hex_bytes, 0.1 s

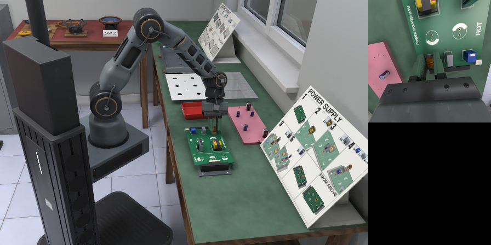R 155 731 1131, 5 95 -32, -99 0 -15, 19. Base. Camera 790, 2 53 84, 100 -5 0

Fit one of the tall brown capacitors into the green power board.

7E27EE797825800793CCD800800800
